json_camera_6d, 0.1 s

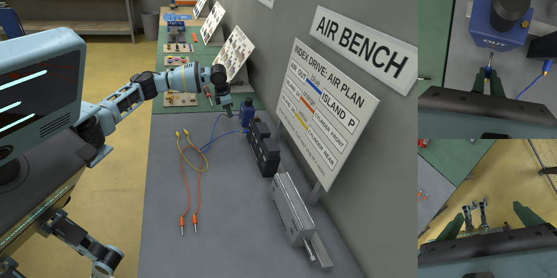R -269 232 165, -4 77 64, -39 57 -72, 110. L 97 -118 1111, 28 70 65, 13 65 -75, 13. Base. Camera 672, 4 -77 -64
{"right": {"position": [-0.269, 0.232, 0.165], "rotation": [0.918, 0.281, -0.280, -0.394, 0.574, -0.718], "gripper": 0.110}, "left": {"position": [0.097, -0.118, 1.111], "rotation": [0.951, -0.297, -0.087, 0.133, 0.645, -0.752], "gripper": 0.013}, "base": [0.000, 0.000, 0.000]}

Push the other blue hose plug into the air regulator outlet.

{"right": {"position": [-0.269, 0.232, 0.165], "rotation": [0.918, 0.281, -0.279, -0.394, 0.574, -0.718], "gripper": 0.110}, "left": {"position": [0.105, -0.120, 1.113], "rotation": [0.950, -0.299, -0.088, 0.134, 0.648, -0.750], "gripper": 0.000}, "base": [0.000, 0.000, 0.000]}
